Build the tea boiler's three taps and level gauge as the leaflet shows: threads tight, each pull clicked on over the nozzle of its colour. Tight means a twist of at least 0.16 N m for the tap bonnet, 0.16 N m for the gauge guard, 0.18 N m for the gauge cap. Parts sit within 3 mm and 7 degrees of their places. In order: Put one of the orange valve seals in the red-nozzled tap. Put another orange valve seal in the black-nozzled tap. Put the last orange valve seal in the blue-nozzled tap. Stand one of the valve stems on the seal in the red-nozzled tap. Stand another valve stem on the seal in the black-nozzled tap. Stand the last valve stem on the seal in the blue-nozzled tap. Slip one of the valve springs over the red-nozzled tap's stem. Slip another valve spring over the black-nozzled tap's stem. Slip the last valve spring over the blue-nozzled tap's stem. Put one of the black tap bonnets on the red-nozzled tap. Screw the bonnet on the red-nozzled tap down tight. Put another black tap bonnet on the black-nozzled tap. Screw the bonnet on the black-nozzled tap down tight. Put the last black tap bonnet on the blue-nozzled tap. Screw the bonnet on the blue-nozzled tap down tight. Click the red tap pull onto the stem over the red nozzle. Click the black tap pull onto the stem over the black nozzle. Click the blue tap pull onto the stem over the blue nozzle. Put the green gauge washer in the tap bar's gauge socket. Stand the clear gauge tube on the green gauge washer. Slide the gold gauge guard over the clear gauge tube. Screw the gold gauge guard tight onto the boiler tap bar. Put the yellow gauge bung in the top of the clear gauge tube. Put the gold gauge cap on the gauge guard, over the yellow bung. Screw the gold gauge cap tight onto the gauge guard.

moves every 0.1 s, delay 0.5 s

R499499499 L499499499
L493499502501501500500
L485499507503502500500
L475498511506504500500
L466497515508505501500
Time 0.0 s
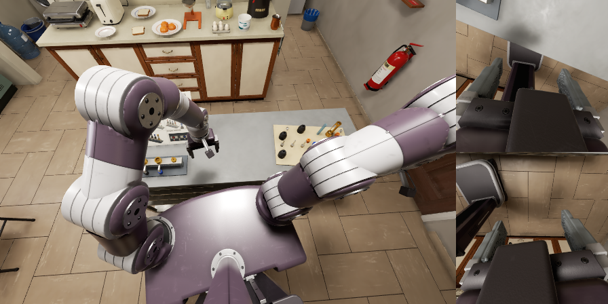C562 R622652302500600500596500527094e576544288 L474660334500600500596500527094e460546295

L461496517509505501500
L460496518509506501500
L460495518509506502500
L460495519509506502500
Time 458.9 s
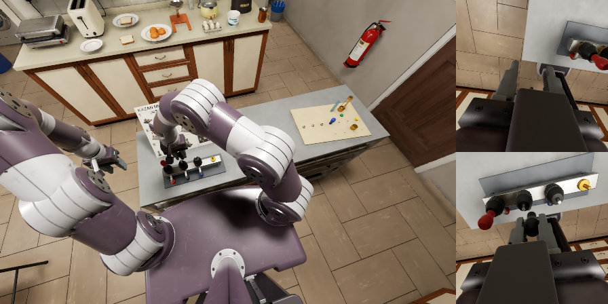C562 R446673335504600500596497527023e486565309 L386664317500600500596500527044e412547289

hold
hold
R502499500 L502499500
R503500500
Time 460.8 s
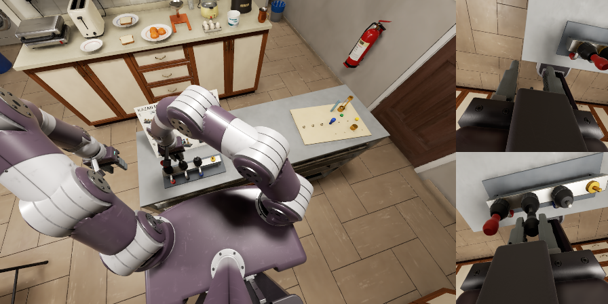C562 R443677335503600501596497527023e482569309 L386664317500600500596500527044e412547289

R501503500
R501504500
R502504500
R502504499
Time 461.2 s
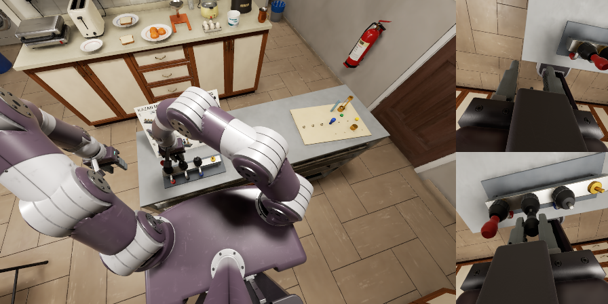C562 R443679335503600501596497527023e482570310 L386664317500600500596500527044e412547289

R501504499
R501504500
hold
R501499499
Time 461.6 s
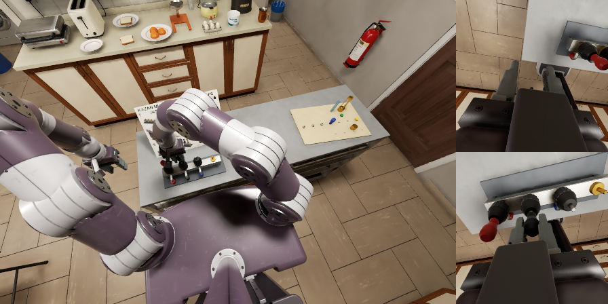C562 R443681335503600500596497527023e481572310 L386664317500600500596500527044e412547289

hold
R502499500
hold
hold
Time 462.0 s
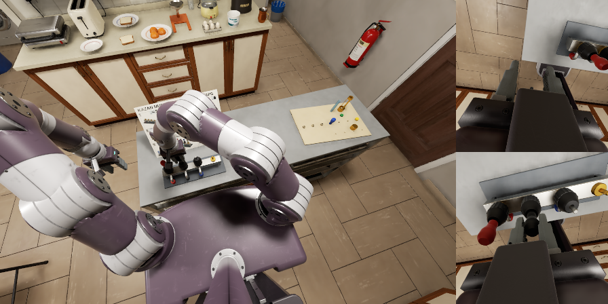C562 R443682335503600500596497527023e481573311 L386664317500600500596500527044e412547289

hold
hold
hold
hold
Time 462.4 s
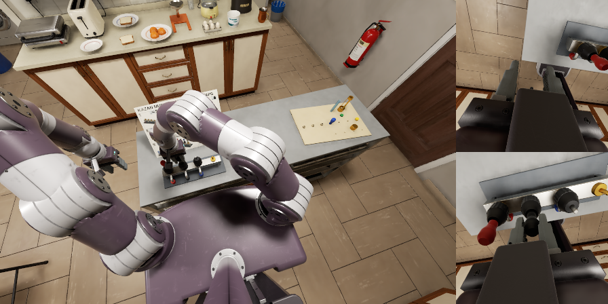C562 R443682335503600500596497527023e481573310 L386664317500600500596500527044e412547289

R502498500501500500500
hold
R501497500
hold
R501499499
hold
R502499500
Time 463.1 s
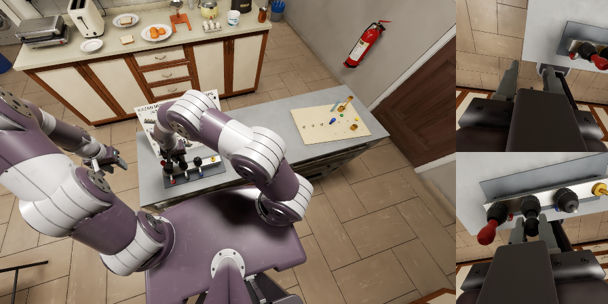C562 R443682335503600501596497527023e481573311 L387664317500600500596500527044e412547289

hold
hold
hold
hold
R502500500500500500516
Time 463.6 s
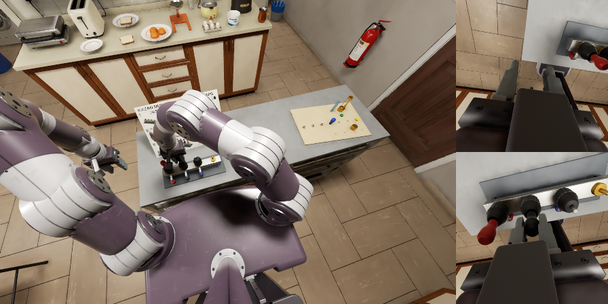C562 R443682335503600501596497527023e481572310 L387664317500600500596500527044e412547289

hold
hold
hold
R501497498
R501490498
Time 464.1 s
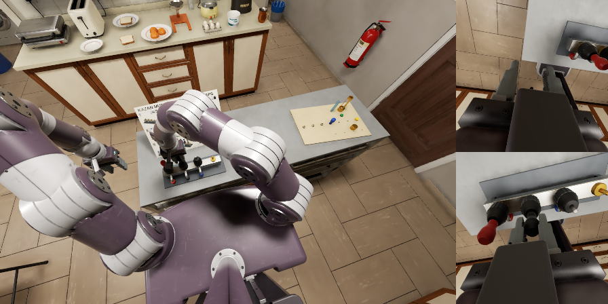C562 R443682335503600501596497527023e481572311 L387664317500600500596500527044e412547289

R501481499500500501505
R502472499500500502500
R504467500500501502496
R514473503501502501500
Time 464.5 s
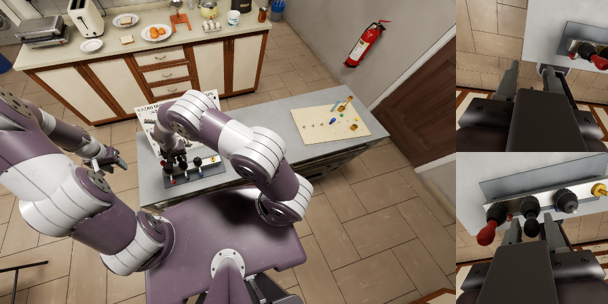C562 R443682335503600501596497527039e481573310 L386664317500600500596500527044e412547289

R525482507503502501500
R533489509505503501500
R537493510506504501500
R538494510506504501500
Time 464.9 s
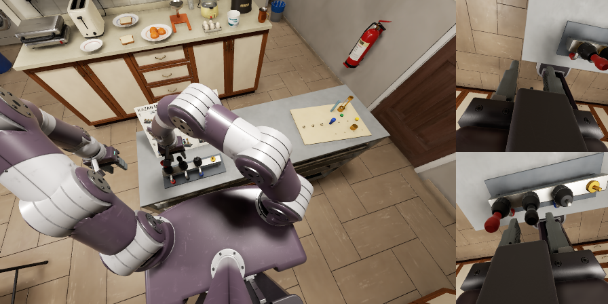C562 R443673335501600501596499527044e484567309 L387664317500600500596500527044e412547289

R537494509506504501496
R538496509505504500500
R538499510504504500495
R538501511504504500500
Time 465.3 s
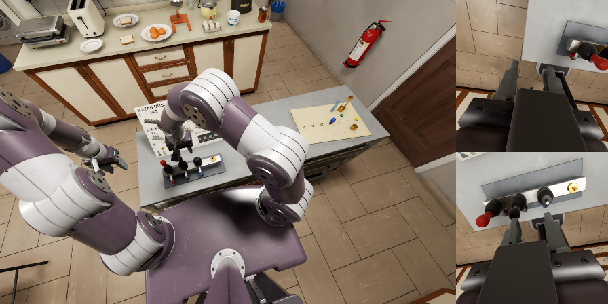C562 R454666338499600506597500523040e492558307 L386664317500600500596500527044e412547289

R538502511505504500500
R539502510505504500500
R539502510504504500497
R539502511504504500500
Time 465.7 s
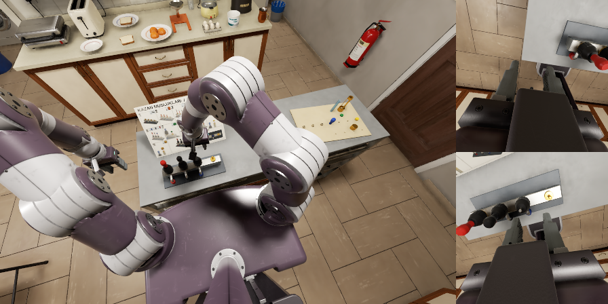C562 R470664343497599514598500517035e501552307 L386664317500600500596500527044e411547289

R537502511504504500500
R530501508503503499500
R520500506503502499500
R510499503
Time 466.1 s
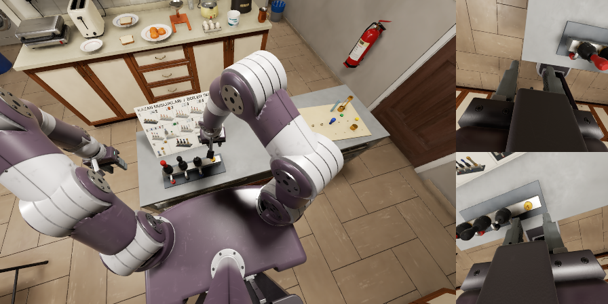C562 R486665347497598520599500512032e510550307 L386664317500600500596500527044e411547289

R504499500
hold
hold
B500499500
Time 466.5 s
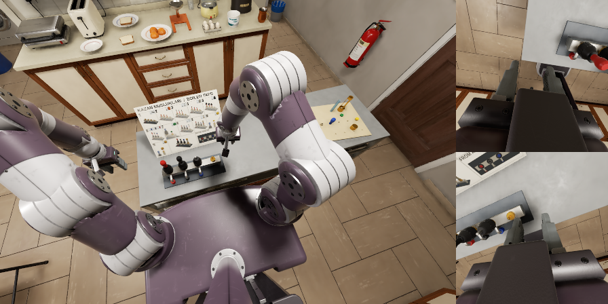C562 R500666351498597525600500507032e517550308 L386664317500600500596500527044e411547289

B500495500
B500489500
B500482500
B500476500
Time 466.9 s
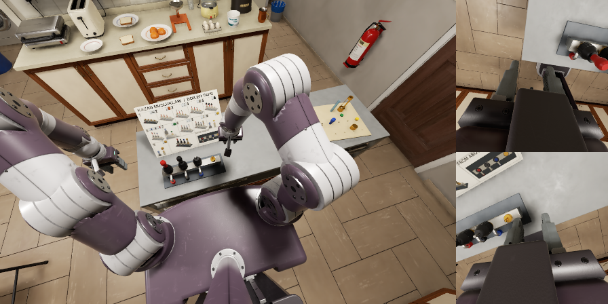C562 R501666352499596526600500506032e519550307 L386664317500600500596500527044e411547289

R504500500 B500471500
B500466500
B501461500
B501456500
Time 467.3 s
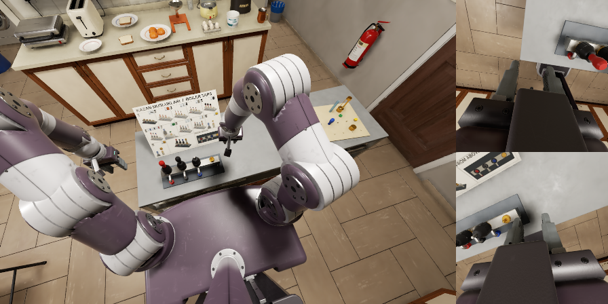C562 R502666352499596526600499506032e520550307 L387664317500600500596500527044e412547289

B500451500
B500447500
B500443500
B500439500
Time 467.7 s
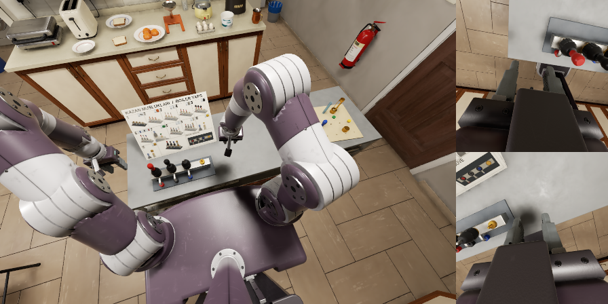C562 R502666352499596526600500506032e518550306 L387664317500600500596500527044e410547288

B501436500
B501434500
B500431500
B500429500
